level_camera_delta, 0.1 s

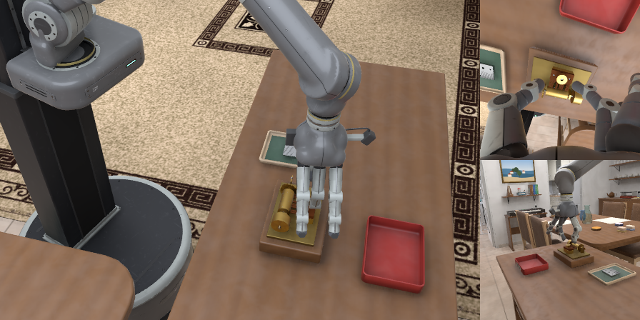R 153 776 726, 0 100 0, -4 0 -100, 52, tips 0 -42 176, 30 124 157, 0 34 178, -30 124 157. Camera 898, 0 69 72, 100 0 0

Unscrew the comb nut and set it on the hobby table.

R501501498500518500481t500505499i500499501m500492498r500499501
